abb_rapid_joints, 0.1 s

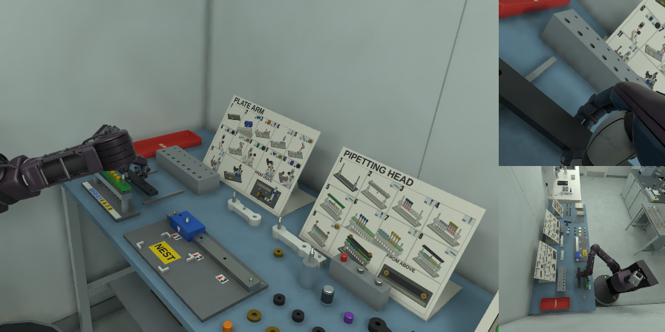R joints 129 54 -130 127 65 -69 92, 474 -205 51, 0 0 -100, 96 -27 0, 28, tips 13 18 104, 20 59 106, 6 59 105, -8 33 49, -18 34 44. Torso joints 532. Base. Camera -433 -1224 800, 75 48 -45, 56 -82 7
MoveAbsJ [128.9,54.2,-129.8,126.7,64.8,-68.7,91.8], vmax, fine, tool0;
g_MoveTo 28.2;
Set_thumb [12.9,18.4,104.2];
Set_index [19.5,59.3,105.5];
Set_middle [5.5,59.2,105.0];
Set_ring [-8.3,33.3,49.0];
Set_little [-18.0,33.8,44.1];
Set_torso [531.8];
Set_base [0.0,0.0,0.0];

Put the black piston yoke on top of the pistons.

MoveAbsJ [129.0,54.0,-129.7,126.7,65.0,-68.7,91.8], vmax, fine, tool0;
g_MoveTo 13.6;
Set_thumb [13.6,26.2,102.6];
Set_index [19.8,55.9,104.3];
Set_middle [5.3,55.2,103.9];
Set_ring [-8.3,34.2,48.4];
Set_little [-17.7,33.9,43.9];
